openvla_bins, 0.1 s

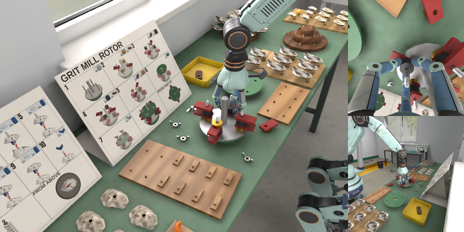R 184 -31 1011, 5 76 64, -48 59 -65, 25, tips 0 -19 146, 18 11 146, -19 11 146. Base. Camera 1441, -6 -76 -65

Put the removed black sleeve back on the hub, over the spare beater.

128 128 128 128 128 128 53 128 126 128 130 129 128 126 129 128 128 128 128
